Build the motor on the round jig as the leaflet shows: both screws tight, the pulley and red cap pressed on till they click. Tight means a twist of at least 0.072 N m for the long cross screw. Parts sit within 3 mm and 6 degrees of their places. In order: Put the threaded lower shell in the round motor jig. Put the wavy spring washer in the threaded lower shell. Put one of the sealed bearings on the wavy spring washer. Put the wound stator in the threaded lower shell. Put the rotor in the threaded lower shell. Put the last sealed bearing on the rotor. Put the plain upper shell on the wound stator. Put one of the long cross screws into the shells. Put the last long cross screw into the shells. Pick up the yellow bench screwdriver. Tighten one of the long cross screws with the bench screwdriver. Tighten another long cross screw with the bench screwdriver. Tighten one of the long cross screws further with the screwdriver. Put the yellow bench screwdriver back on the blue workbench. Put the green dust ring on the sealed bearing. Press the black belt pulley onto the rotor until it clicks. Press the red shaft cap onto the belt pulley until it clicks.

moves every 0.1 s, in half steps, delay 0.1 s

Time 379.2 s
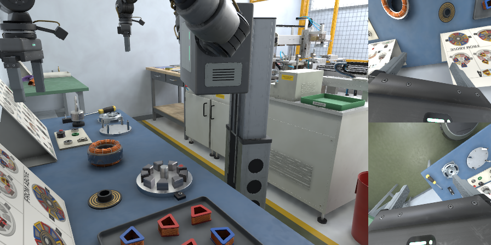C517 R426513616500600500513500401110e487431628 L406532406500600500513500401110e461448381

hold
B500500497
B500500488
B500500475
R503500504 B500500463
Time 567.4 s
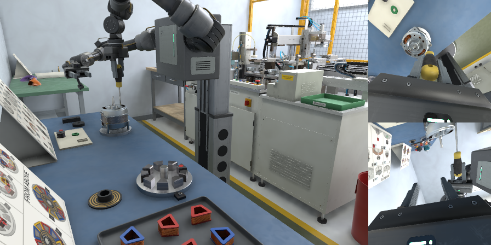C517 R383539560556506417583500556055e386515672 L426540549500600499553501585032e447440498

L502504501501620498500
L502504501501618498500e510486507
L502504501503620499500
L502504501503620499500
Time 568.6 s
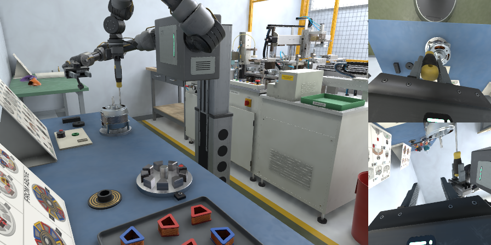C517 R383538560556506417583500556055e386515672 L426540548500600499526500404032e453432504

hold
hold
hold
L502498501501488498500
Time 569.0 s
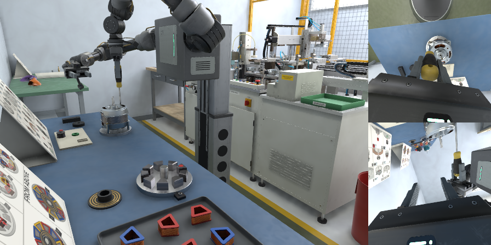C517 R383539560556506417583500556055e386515672 L426540548500600499517499402032e453431504

L502492501501468498500
L502490501501440498500
L502492501502416501500e498502490
L500496500502396501500e496506491
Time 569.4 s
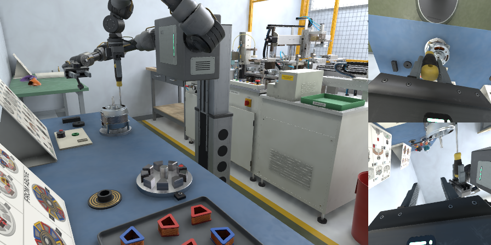C517 R383539560556506417583500556055e386515672 L426538549501600500545499411032e453432503

L500498500500382500500
L500500500500372500500
L500500500500368500500
L502500501500370500500e489514490
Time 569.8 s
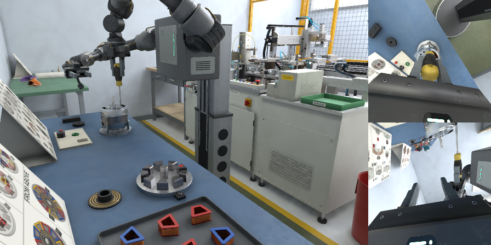C517 R383539560556506417583500556055e386515672 L426538549500600500599500484032e451435500

L502500501500372500500
L500500500499370502500
L500500500500370500500
L500498500500370500500e491514491
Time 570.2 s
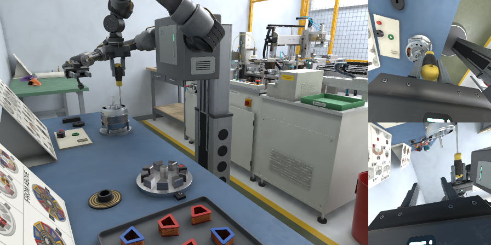C517 R383538560556506417583500556055e386515672 L426538549500600500581500558032e449437498

L500500500500370500500
L500500500500370500500
L500500500500370500500e490514493
L498500499500372500500
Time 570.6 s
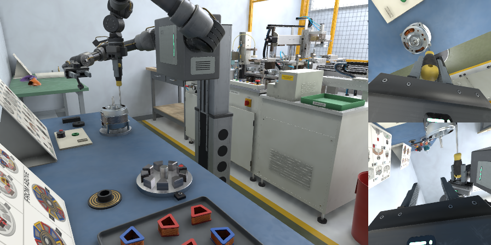C517 R383539560556506417583500556055e386515672 L426538549500600500505500600032e447441496

L498500499500370500500
L501500498500370500500e492516494
L501498498500370500500
L501500498500370500500
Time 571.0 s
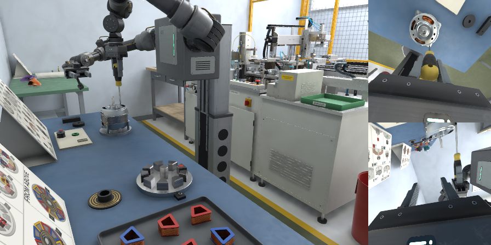C517 R383539560556506417583500556055e386515672 L426538549500600500425500566032e445444494

L501502498500372500500
L500506500500388500500e490516497
L500508500500414500500
L500508500500468500500
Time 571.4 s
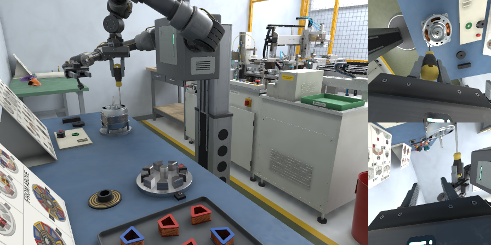C517 R383539560556506417583500556055e386515672 L426539548500600500401500484032e443448493

L502506501500524500500
L502504501500572500500
L502504501500600500500e506488505
L500504500501614498500
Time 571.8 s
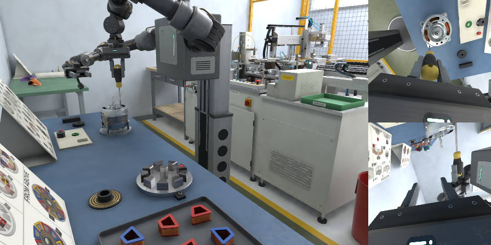C517 R383538560556506417583500556055e386515672 L426540549500600499401500510032e443448493

L499504502501616498500
L501504503500616500500e507486508
L502504501500616500500
L502504501500618500500
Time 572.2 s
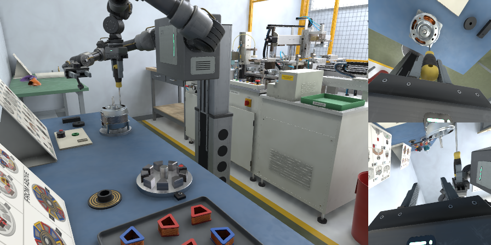C517 R383539560556506417583500556055e386515672 L426540549500600499437500578032e444445495

L502504501500618500500e510484507
L502504501501616498500
L502504501501616498500
L502504501500616500500
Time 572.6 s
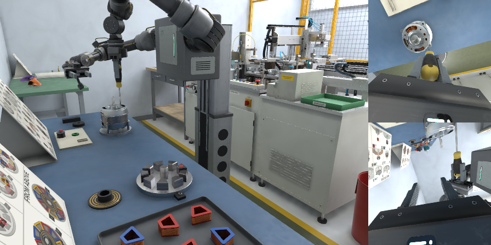C517 R383539560556506417583500556055e386515672 L426540549500600499521501598032e446441497

L502504501500612500500e508486506
L502504501501590498500
L502504501503562499500
L502504501503534499500
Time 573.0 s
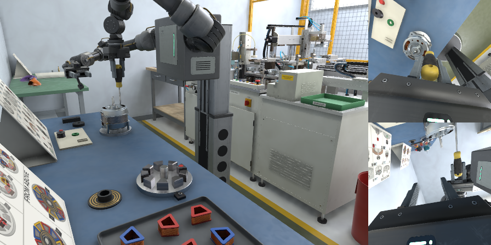C517 R383538560556506417583500556055e386515672 L426540549500600499570501571032e448439498

L502504501503516499500
hold
hold
L502504501501544498500
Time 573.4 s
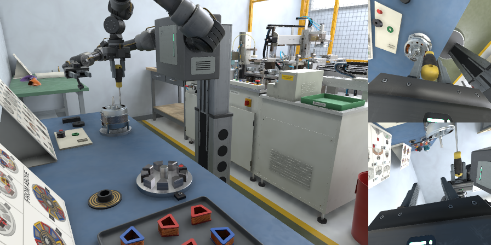C517 R383539560556506417583500556055e386515672 L426540549500600499577501563032e448439498

L502504501501588498500e507490508
L502504501501612498500
L502504501501608498500
L502504501501574498500
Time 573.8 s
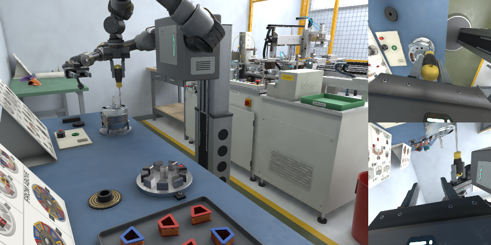C517 R383539560556506417583500556055e386515672 L426540549500600499600500504032e450436500

hold
hold
hold
L502502501503496499500
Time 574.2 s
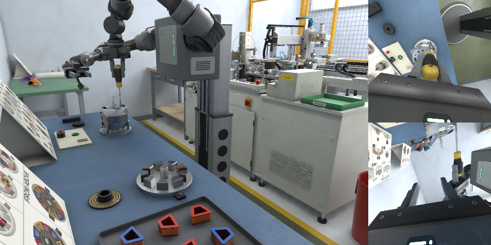C517 R383539560556506417583500556055e386515672 L426540549500600499600500491032e450436500

L502500501501490498500
L502500501501490498500
hold
hold
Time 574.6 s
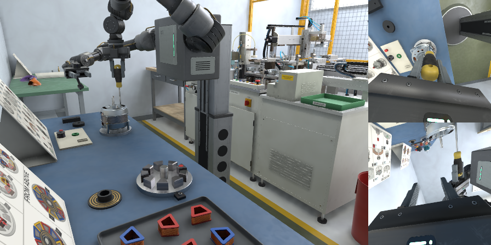C517 R383539560556506417583500556055e386515672 L426540549500600499600500497032e450436500

L502470501
L502440501500496500500e534462495
L497420492500474500500e543454486
L498424483500448500500e539464477
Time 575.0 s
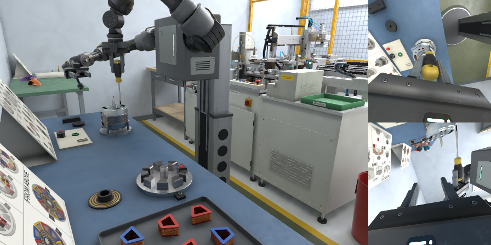C517 R383539560556506417583500556055e386515672 L426530548500600500600500503032e455431499

L493438474500416500500e529478470
L490454468500390500500e519490467
L489464465500378500500e513498466
L490468463500376500500e510500467
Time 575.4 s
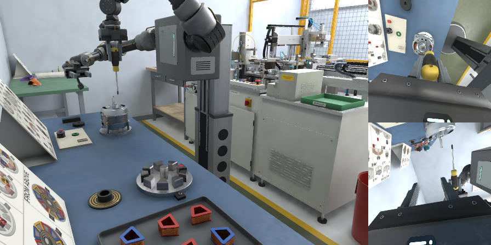C517 R383539560556506417583500556055e386515672 L425520543500600500582500558032e459428494

L492474464500376500500e508504468
L492482464500376500500e502508470
L489490465500376500500e497512471
L489496465500376500500e495514470
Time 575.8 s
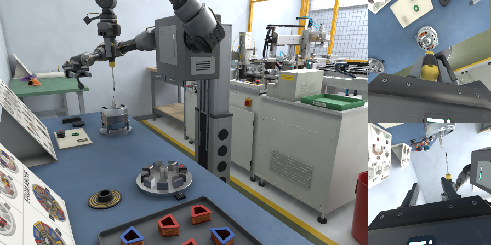C517 R383538560556506417583500556055e386515672 L423516536500600500509500600032e460429487

L489502465498374499500e492518471
L491508466498374499500e492522471
L491516466500376500500e489528469
L490524463500376500500e488532467
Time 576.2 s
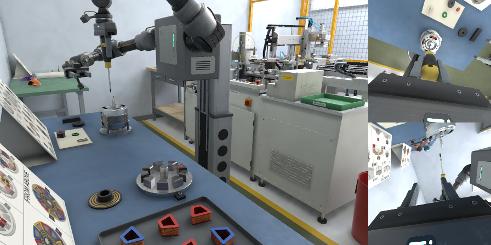C517 R383539560556506417583500556055e386515672 L420517528500600500422500563032e458434479

L490530463500376500500e491526470
L490534463500376500500e496518478
L491536466499378502500e494520477
L491536469500386500500e490530475
